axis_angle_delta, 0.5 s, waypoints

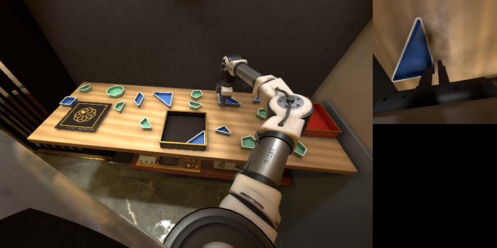R 880 163 22, 0 0 -100, -92 -40 0, 14. Base. Head 28 48. Camera 239 37 555, 59 31 -74, 47 -88 0

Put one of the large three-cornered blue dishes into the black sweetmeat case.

position: 0.0 0.0 -0.1; gripper: 0.0
